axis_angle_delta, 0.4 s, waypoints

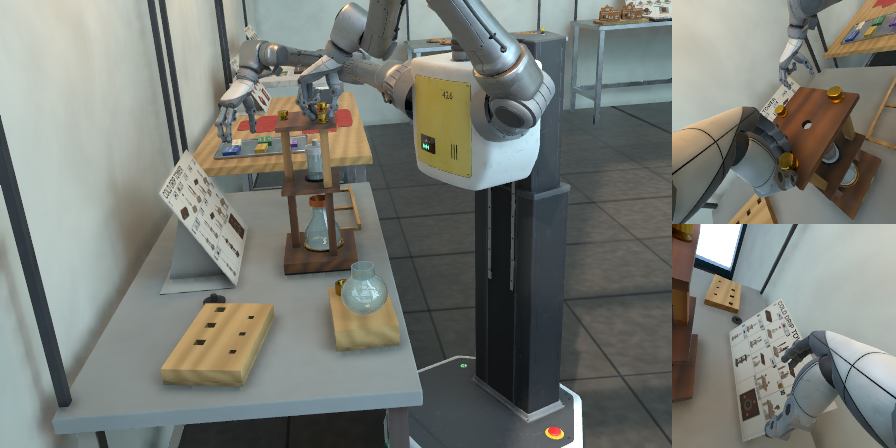R 442 -519 316, 0 0 -100, 92 39 0, 89, tips 10 -1 133, 26 104 135, 7 104 135, -11 44 71. L 345 -182 405, -1 1 -100, -63 78 1, 28, tips 15 -29 134, 26 -73 135, 7 -73 135, -11 -43 70. Base. Camera 1035 1279 727, -41 -84 -35, -89 46 -7

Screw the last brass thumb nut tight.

right position: 0.0 0.0 0.0; rotation: -0.12 -0.99 -0.06 0.1; gripper: 8.9; thumb: 0.0 0.0 0.0; index: 0.0 0.0 0.0; middle: 0.0 0.0 0.0; ring: 0.0 0.0 0.0
left position: -0.1 -0.1 0.1; rotation: 0.00 -0.02 1.00 47.2; gripper: 2.7; thumb: 0.0 -0.1 0.0; index: 0.0 0.0 0.0; middle: 0.0 0.0 0.0; ring: 0.0 0.0 0.1
base: 0.0 -0.1 0.0
